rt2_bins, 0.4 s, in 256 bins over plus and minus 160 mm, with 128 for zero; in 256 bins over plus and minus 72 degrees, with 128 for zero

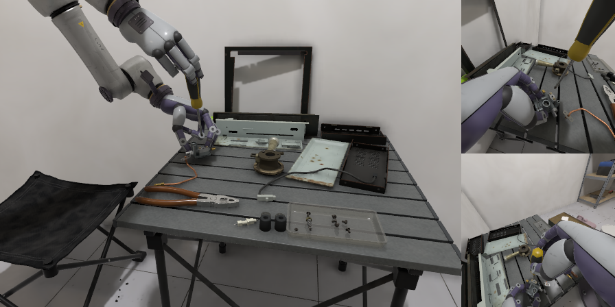R 563 23 211, 61 -8 -79, -25 -96 -9, 19, tips 14 33 136, 24 68 138, 5 69 138, -11 28 71. L 601 62 23, -30 -55 -78, -88 48 0, 30, tips 17 -29 136, 24 -73 137, 6 -78 137, -11 -28 70. Camera 145 -487 320, 66 63 -40, 69 -72 -1

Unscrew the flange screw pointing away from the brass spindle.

0 128 128 117 128 129 125 245 128 128 128 128 128 128 128 128 128 128 128 128 128 128 128 128 128 128 218 128 128 128 128 128 128 128 128 128 128 128 128
